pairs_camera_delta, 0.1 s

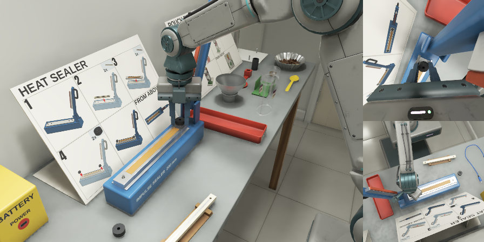R -4 -3 813, 1 83 55, 100 1 -3, 26. Camera 544, 0 -83 -55

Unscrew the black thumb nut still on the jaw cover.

position x=-1 y=-1 z=+2 rotation rx=+0.0 ry=-15.3 rz=-9.6 grip=-10
